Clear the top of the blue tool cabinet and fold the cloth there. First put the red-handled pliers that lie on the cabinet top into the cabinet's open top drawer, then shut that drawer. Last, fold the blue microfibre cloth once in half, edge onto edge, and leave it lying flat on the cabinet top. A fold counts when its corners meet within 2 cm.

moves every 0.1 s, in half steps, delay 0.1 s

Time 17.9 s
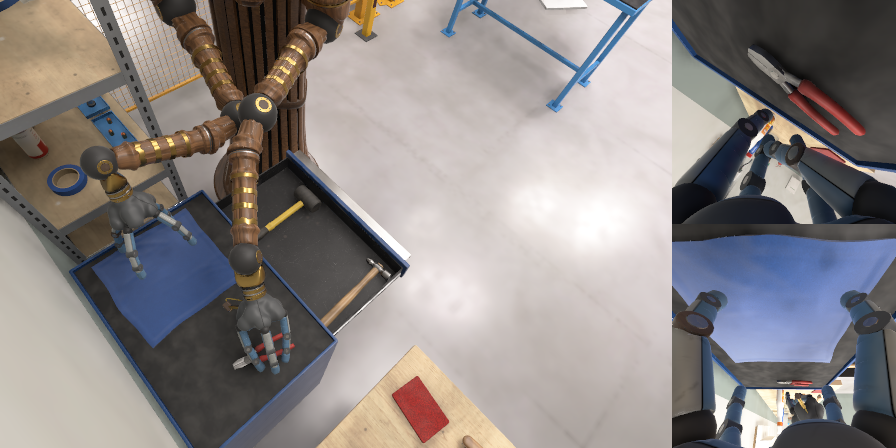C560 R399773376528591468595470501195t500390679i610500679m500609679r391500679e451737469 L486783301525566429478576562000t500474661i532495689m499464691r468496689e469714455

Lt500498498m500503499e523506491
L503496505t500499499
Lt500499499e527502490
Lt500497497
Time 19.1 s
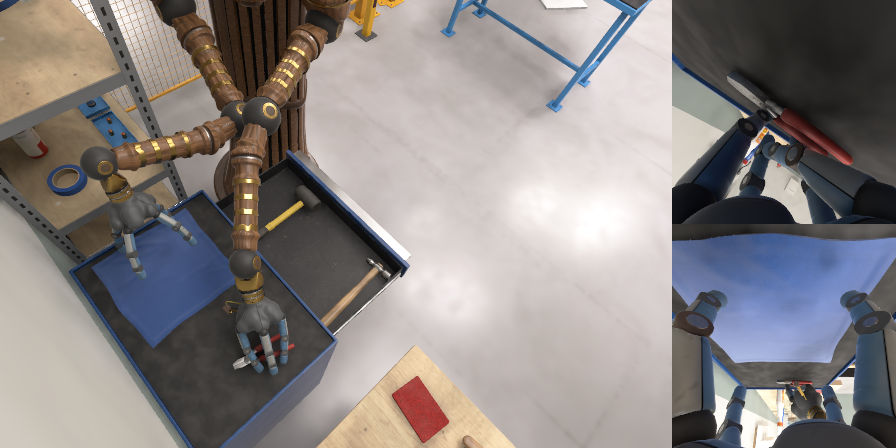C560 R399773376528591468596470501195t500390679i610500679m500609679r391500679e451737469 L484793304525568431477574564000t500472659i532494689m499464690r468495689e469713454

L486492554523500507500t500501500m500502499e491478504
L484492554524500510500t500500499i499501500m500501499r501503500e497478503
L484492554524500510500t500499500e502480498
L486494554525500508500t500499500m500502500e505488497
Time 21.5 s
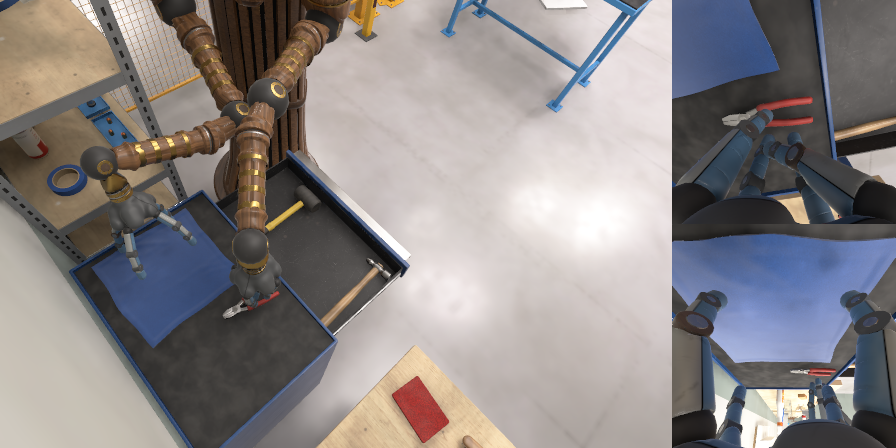C560 R400773376528591468596470501195t500390679i610500679m500609679r391500679e451737469 L474781347500600499531501595000t500473660i532495690m499465690r475497688e477698452

hold
hold
Lm500502499
Lt500500499
L500498508m500501500
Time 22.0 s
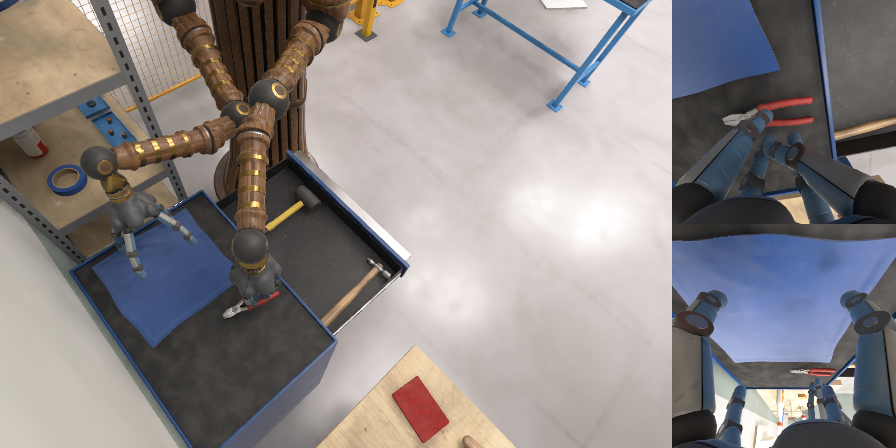C560 R399773376528591468596470501195t500390679i610500679m500609679r391500679e451737469 L474781347500600500531500595000t500472660i532495690m499465690r475497688e477698452

Lt500499499m500501500
hold
L501498506
Lm500502500
Lt500498499
Lt500502502i503500500m500501500r491500501
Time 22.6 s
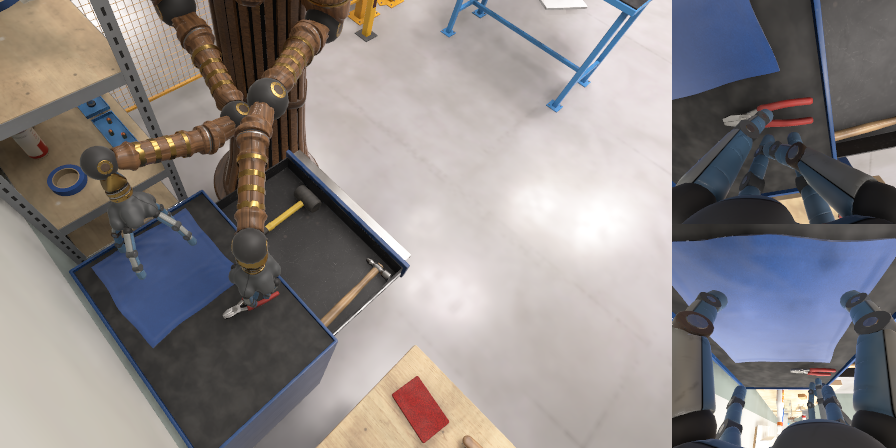C560 R399773376528591468596470501195t500390679i610500679m500609679r391500679e451737469 L474781347500600500531501595000t500473660i532495690m499464690r475497688e476698452

Lt500528518i519501502m500485501r476500503
Lt500567530i538503501m501464500r448501501
Lt500599522i561505494m501439492r424503493
Lt500598502i555504490m501443488r438503489
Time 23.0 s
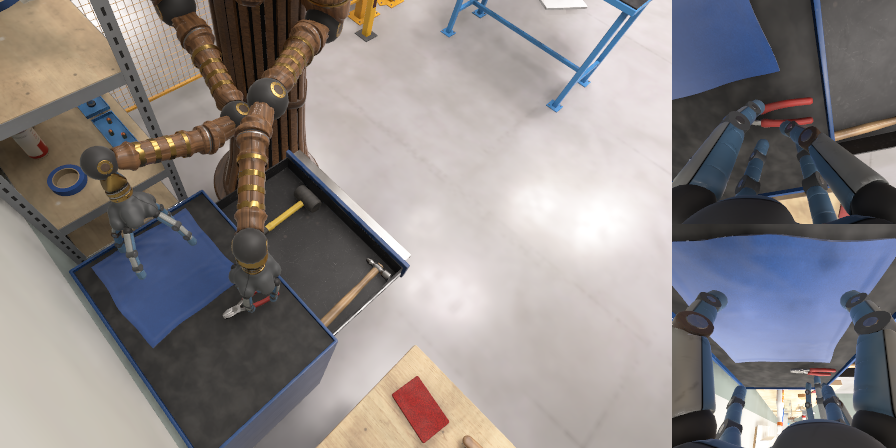C560 R399773376528591468596470501195t500390679i610500679m500609679r391500679e451737469 L474781347500600500531501595092t500541690i569498691m500429691r429498691e476698452

Lt500569488r467502490
Li521501492m500482493r484500492
Lt500512495m500493497
hold
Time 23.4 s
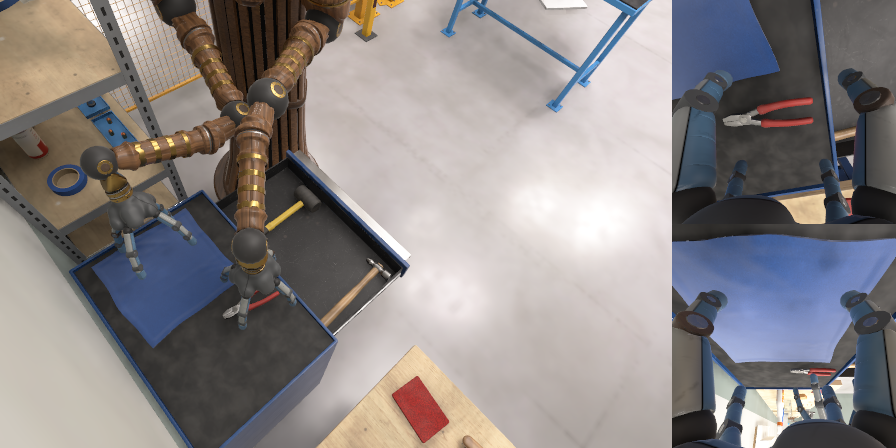C560 R399773376528591468595470501195t500390679i610500679m500609679r391500679e451737469 L474781347500600500531501595195t500608679i606500681m500392680r394500680e476698452

L499502506500494500500t500491500i498500499m500503499r502500499
L493510505500480500500t500485500i491500500m500509500r509500500
L491514502500476500500t500487500i489500500m500511500r512500500
L495508503500486500500t500493500i489500500m500511500r512500500
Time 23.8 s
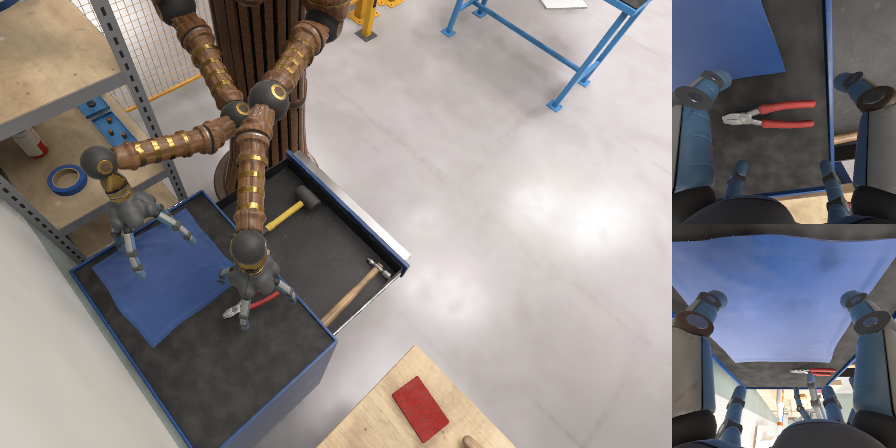C560 R399773376528591468595470501195t500390679i610500679m500609679r391500679e451737469 L472783346500600500520500598176t500595679i600500679m500400679r401500679e478701452

L499508506t500496500i489500500m500511500r511500500
L500522508t500497500i489500500m500511500r512500500
L500536508t500496500i489500500m500511500r512500500
L501536506t500494500i489500500m500511500r512500500
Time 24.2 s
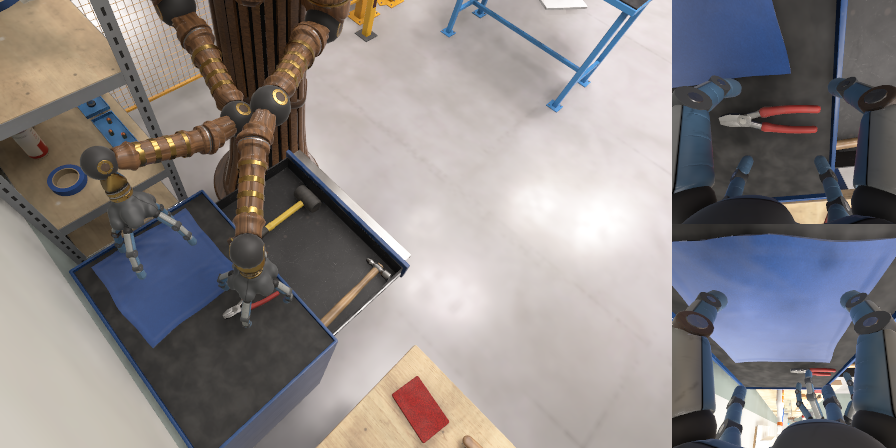C560 R399773376528591468596470501195t500390679i610500679m500609679r391500679e451737469 L472787346500600500518500598159t500591679i588500679m500412679r414500679e478703451

L503528507t500493500i489500500m500511500r512500500
L503526507t500492500i489500500m500511500r512500500
L501520506t500492500i489500500m500511500r510500500
L501508506t500491500i496500500m500504500r505500500
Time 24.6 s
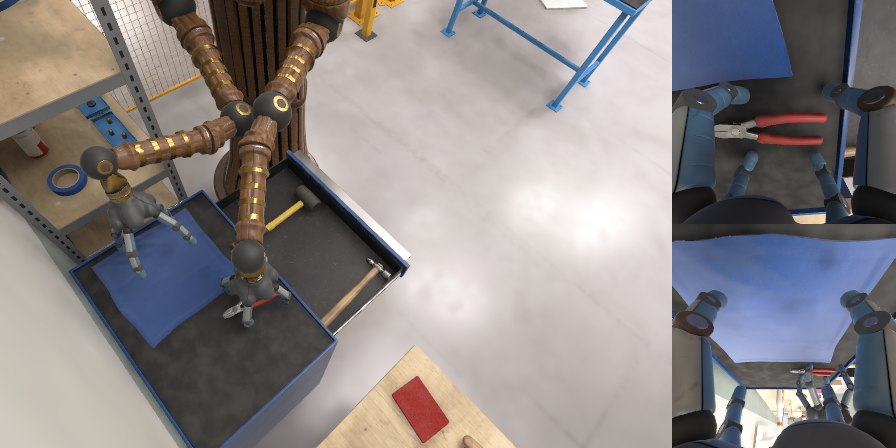C560 R399773376528591468596470501195t500390679i610500679m500609679r391500679e451737469 L472793346500600500518500598136t500582679i575501679m500425679r428500679e479708451

L502508509t500491500i495499500m500505500r505500500
Lt500491500m500505500
Lt500496500
Lt500496500i495500500
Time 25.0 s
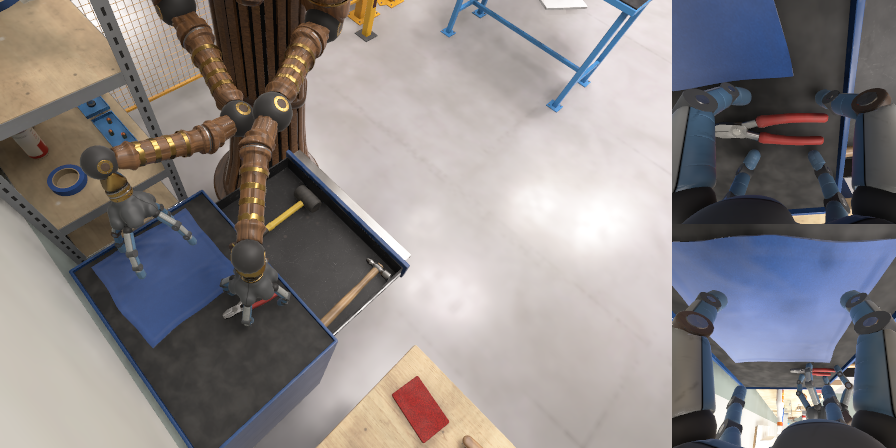C560 R399773376528591468595470501195t500390679i610500679m500609679r391500679e451737469 L472793346500600499518501598120t500570679i573500679m500430679r429500679e479709451

Lt500495500m500505500r505500500
Li495500500
Lt500495500i495500500m500505500r505500500
Lt500495499i495500500m500505500r505500500
Lt500495499i495500500r505500500
Lt500495500i495500500m500505500r505500500
Lt500496500m500505500
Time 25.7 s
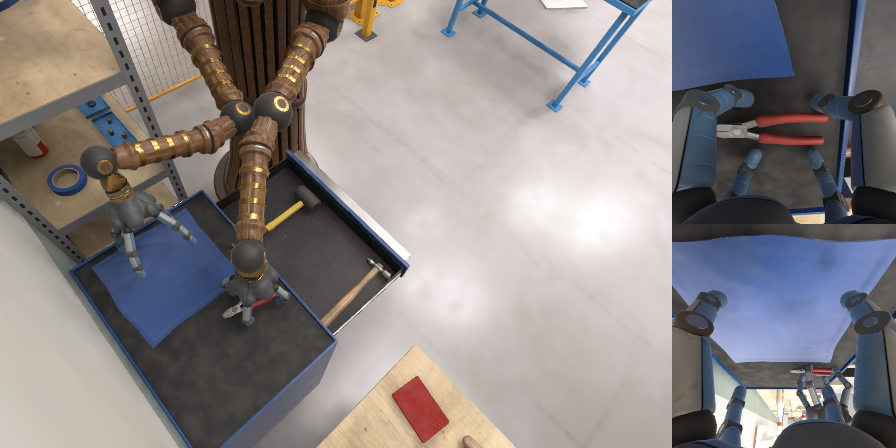C560 R399773376528591468595470501195t500390679i610500679m500609679r391500679e451737469 L472793346500600499518501598109t500563679i569501679m500434679r434500678e479709451

Lt500495500i495499500m500505500
Lt500495500i495500500m500505500r505500500
Lt500495500m500505500
Lt500495500i495500500m500505500r505500500
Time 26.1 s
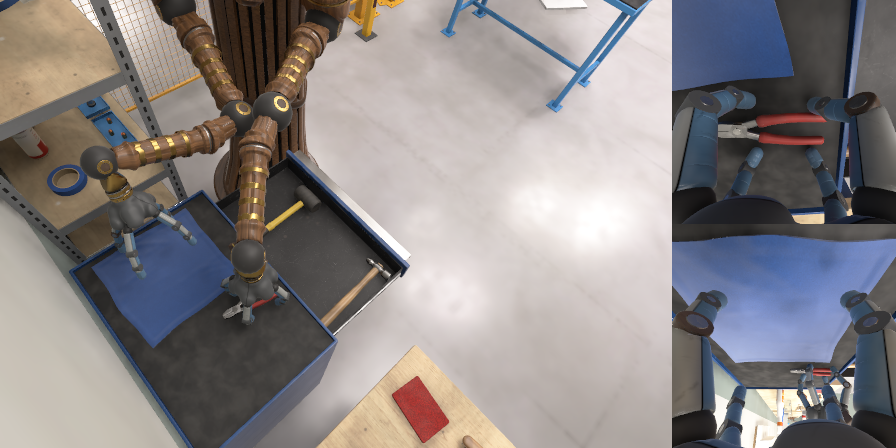C560 R399773376528591468595470501195t500390679i610500679m500609679r391500679e451737469 L472793346500600499518501598100t500557679i566500679m500438679r437500679e479709451

Lt500495500i495500500m500505500r505500500
Lt500495500m500505500
Lt500495500i495500500m500505500r505500500
Lt500495500i495500500m500505500r505500500
Lt500495500m500505500
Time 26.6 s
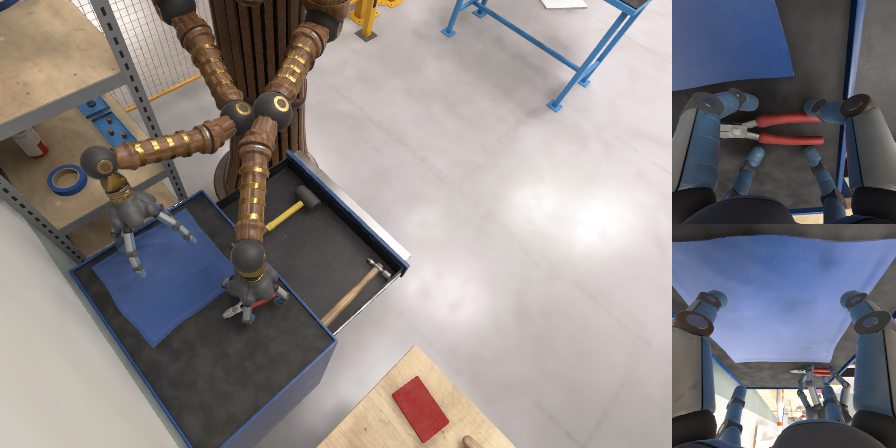C560 R399773376528591468595470501195t500390679i610500679m500609679r391500679e451737469 L472793346500600499518501598091t500551679i561500679m500440679r442500679e479709451

Lt500495500i495500500m500505500r504500500
Lt500500499i495500500m500505500r504500500
Lt500501500i495500500m500506500r504500500
Li495500500r504500500
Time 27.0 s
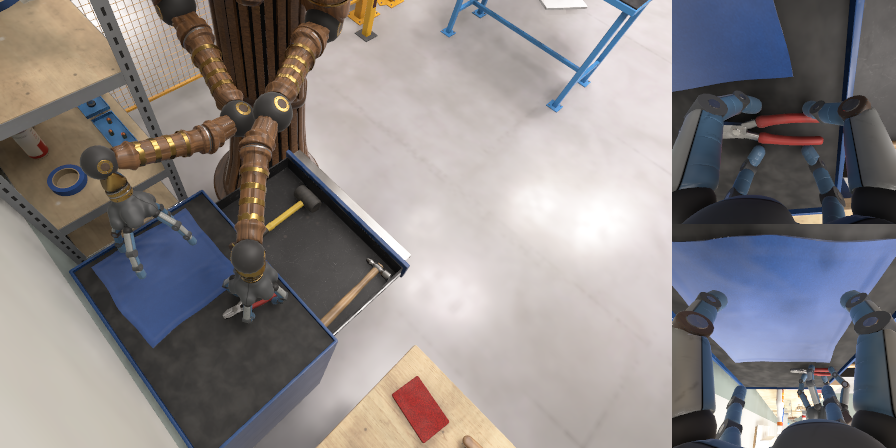C560 R399773376528591468595470501195t500390679i610500679m500609679r391500679e451737469 L472793346500600500518500598087t500550679i555500679m500442679r447500679e479709451

Li495499500m500505500r504500500
Li495499500m500505500r504500500
Li496500500m500505500r499500500
Li496500500m500505500
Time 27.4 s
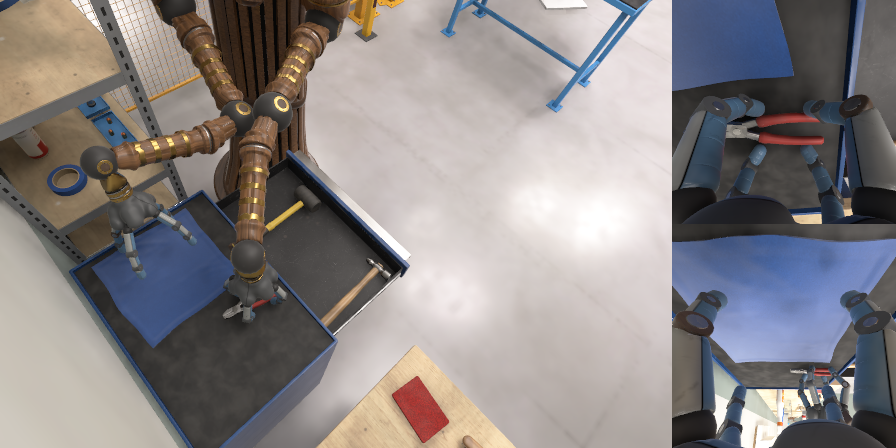C560 R399773376528591468595470501195t500390679i610500679m500609679r391500679e451737469 L472793346500600500518501598085t500551679i550500679m500446679r450500679e479709451

Li496500500m500505500r499500500
Li496500500m500505500
Li496500500m500505500
Li501500500m500505500
Li501500500m500505500
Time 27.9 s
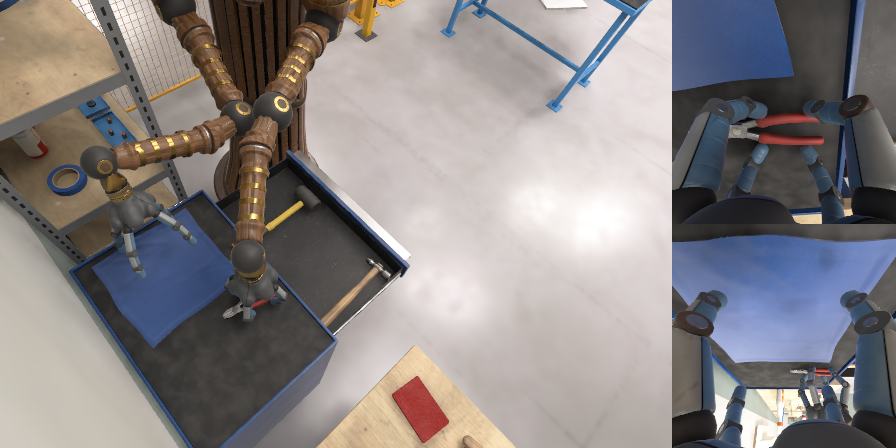C560 R399773376528591468595470501195t500390679i610500679m500609679r391500679e451737469 L472793346500600500518500598080t500550679i546500679m500451679r449500679e479709451

Lm500505500
Lm500505500
Lm500505500
Lm500505500
Lt500495499i494500498m500506498r506500499
Lt500490497i486500496m500513495r513500496
Lt500485495i481500493m500520492r519500494
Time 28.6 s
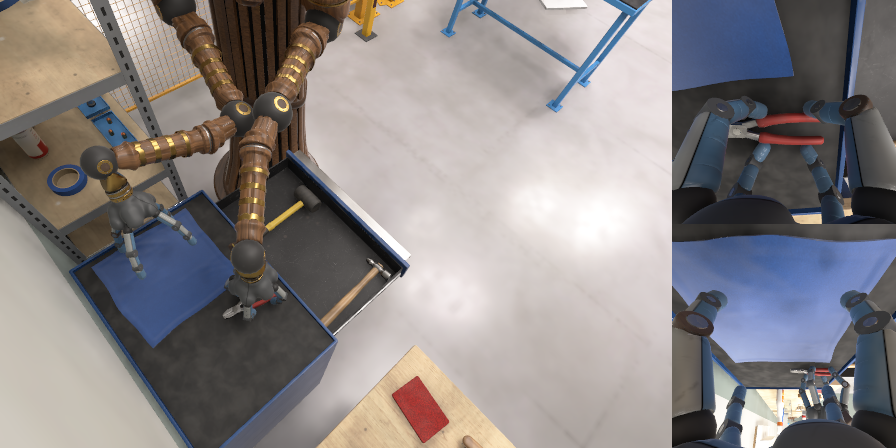C560 R399773376528591468595470501195t500390679i610500679m500609679r391500679e451737469 L472793346500600500518500598074t500550679i545500678m500456679r450500678e479709451

L503498507i483500494
L503476507m501518494
L502450509r516501495
L500432510
